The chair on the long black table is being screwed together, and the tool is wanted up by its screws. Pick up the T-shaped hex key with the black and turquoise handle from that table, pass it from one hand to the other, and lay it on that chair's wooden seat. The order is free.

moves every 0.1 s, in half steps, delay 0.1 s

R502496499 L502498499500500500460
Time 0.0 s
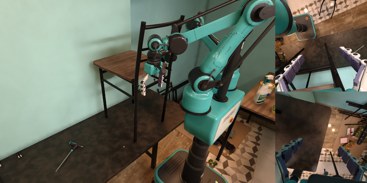C533 R555688599500600500575500566116e599553550 L519619438500600500425500434116e619521433

R501488497 L513504499500500500460
R499474494 L526512499500500500460
R498454490 L542532500500500500460
R495436485 L551552501500500500468
R492422484 L547576500
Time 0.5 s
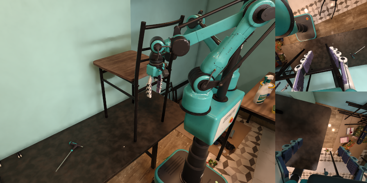C533 R554684599500600500575500566116e600551548 L523622438500600500425500434052e622523433

R492418484 L529594500
R491418485 L498602492503504501500
R491420485 L467598480504512503500
R490420483 L438584463505518502500
R492420482 L416562442506522504500
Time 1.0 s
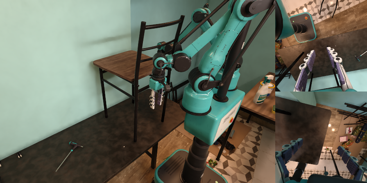C533 R553667596500600500575500566116e604540541 L525642437499600501423500436043e608517434

R493418481 L402540427506524504500
R494416483 L396520414507526506500
R495418485 L394504410507528506500
R496426486 L393494408505528506500
R497438488 L392490411505526506500
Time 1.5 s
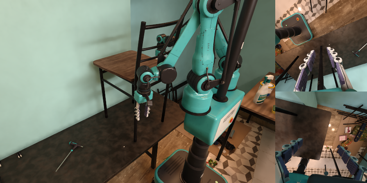C533 R550651592500600500575500566116e610531533 L504649422497600508413501451043e571513433

R498452490 L391488412505526506500
R498466492 L388488415505526506500
L385488419505528506500
L383488424505528506500
L381488430507526506500
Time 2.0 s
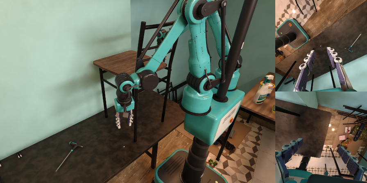C533 R550643590500600500575500566116e613528528 L480648404495599513405500469043e554518424

L377488436507526506500
L375488441505526506500
L373488449505526506500
L370488459506526508500
L367488469508526507500
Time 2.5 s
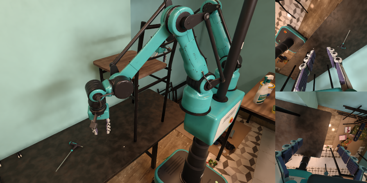C533 R549643590500600500575500566116e613527528 L454646392496598519401498488043e537527415

L364488482508526507500
L362490494508526507500
L363490509506526508500
L364490521506526508500
L367490538506526508500
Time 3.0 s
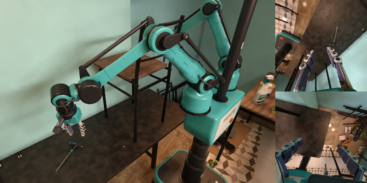C533 R549643590500600500575500566116e613527528 L425645389496597525400494507043e520542410

L373492555508526507500
L381492571508526507500
L394492580507526506500
L414492580505522506500
L442492565504516505500
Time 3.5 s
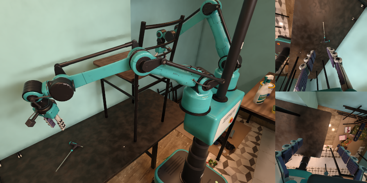C533 R549643590500600500575500566116e613527528 L400644401499595531404491525043e504566411

R504496500 L469494543503508505500
hold
hold
L504494503501500502500
hold
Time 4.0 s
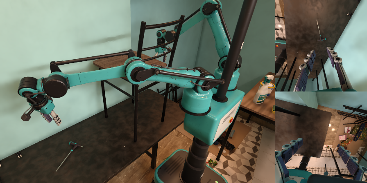C533 R550643590500600500575500566116e614527528 L394644407498595532405488530043e499577414

hold
hold
L506494499
R504494500 L508490498
hold
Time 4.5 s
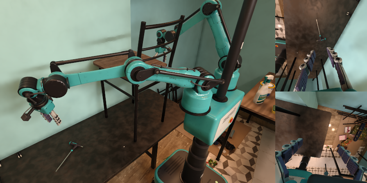C533 R550643591500600500575500566116e613527528 L394644407498595532405488530043e499577414

hold
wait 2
R504500498 L504498500
R504506498e496510502 L504504500e496520500
R504514498e496520502 L504512500e496530500
R503526501e496534502 L504524500e496544500
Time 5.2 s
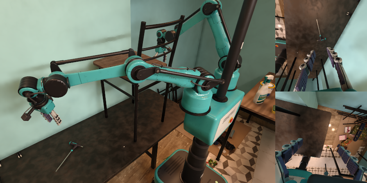C533 R550643590500600500575500566116e614527528 L394644407498595532405488530043e499576414

R503538501e496546502 L504536500e496556500
R503550501e496556502 L504548500e496566500
R504560500e495562504 L504560500e496572500
R504568498e492566506 L503568501e496576500
R504564498e492562506 L503564501e496574500
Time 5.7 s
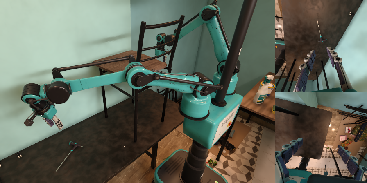C533 R550652591500600500575500566116e614536528 L394653407498595532405488530043e500585414

R502558499e494560505 L503556501e496570500
R503550501e496556502 L504548500e496566500
R504550500e496558502 L504548500e496566500
R504552500e496558502 L504550500e496568500
R504554498e495560503 L504554500e496570500
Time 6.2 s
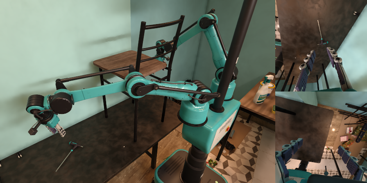C533 R550665591500600500575500566116e613548529 L394666407498595532405488530043e499597414

R502556499e495560503 L504554500e496570500
R502556499e495562503 L504554500e496572500
R503556501e496562502 L504554498e496572500
R503552501e496560502 L502552499e496572500
R503552501e496556502 L502550499e496570500
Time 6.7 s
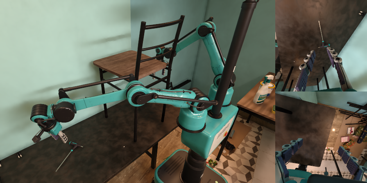C533 R550677590500600500575500566116e613560529 L394678407498595532405488530043e499608414

R502548499e496554502 L503546501e496564500
R504550498e496554502 L504548500e496562502
R504550498e498556501 L504548500e498564501
R504552500e496558502 L504550500e496566500
R503552501e498558501 L504550500e496568500
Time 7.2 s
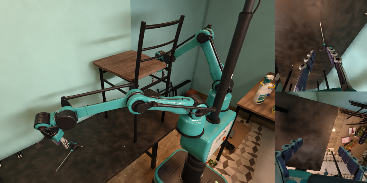C533 R550688590500600500575500566116e613571529 L394689407498595532405488530043e499620414

R503554501e496560502 L503552501e496570500
R502554499e496558502 L503552501e496570500
R502552499e496558502 L503550501e496568500
R502546499e499556498 L504544500e497566499
R503536501e503550496 L504534500e498562501
